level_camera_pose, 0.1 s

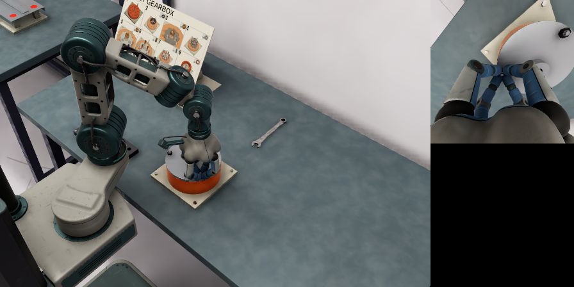R -37 1012 860, 1 100 0, 57 0 82, 8, tips 0 -15 156, 15 0 157, 0 12 157, -13 0 157. Base. Camera 1966, 0 72 69, 100 0 0
R491753465501600500557500582008t500500500i500500500m500500500r500500500 B500500500

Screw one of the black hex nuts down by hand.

R490753465500600500591500541000t500504498i490500495m500489494r512500494
